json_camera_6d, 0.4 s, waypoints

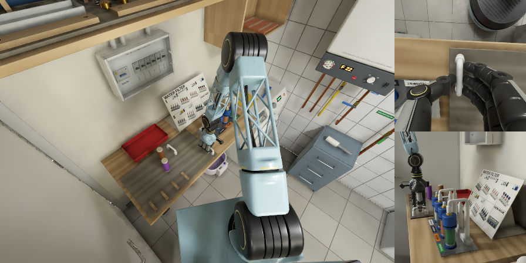R 79 106 1168, 0 62 78, -69 56 -45, 9, tips 0 -19 176, 30 13 178, 0 13 178, -30 15 178. Camera 1045, 0 -62 -78
{"arm": {"position": [0.079, 0.106, 1.168], "rotation": [0.719, 0.543, -0.434, -0.695, 0.563, -0.448], "gripper": 0.009, "thumb": [0.000, -0.019, 0.176], "index": [0.030, 0.013, 0.178], "middle": [0.000, 0.013, 0.178], "ring": [-0.030, 0.015, 0.178]}}

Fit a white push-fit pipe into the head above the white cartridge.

{"arm": {"position": [0.079, 0.093, 1.152], "rotation": [0.716, 0.548, -0.432, -0.698, 0.562, -0.444], "gripper": 0.000, "thumb": [0.000, -0.011, 0.173], "index": [0.030, 0.009, 0.176], "middle": [0.000, 0.007, 0.176], "ring": [-0.030, 0.011, 0.177]}}
